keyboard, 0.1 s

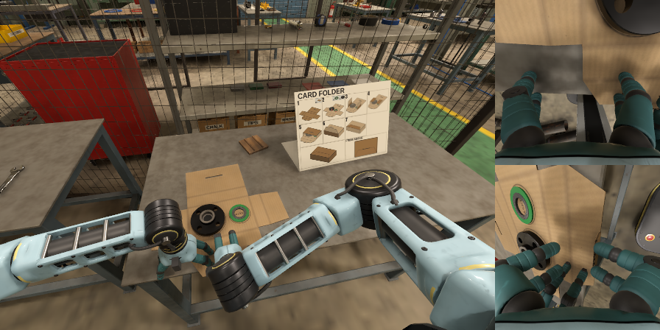R -50 561 211, -12 86 49, 22 50 -84, 40, tips 19 -29 113, 19 27 112, -19 26 110, -19 -29 113. L -165 568 199, -2 100 1, 98 2 20, 112, tips 18 66 131, 19 -66 131, -19 -66 131, -19 67 130. Base. Camera 583, 0 70 71, 100 0 0

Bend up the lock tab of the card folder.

-
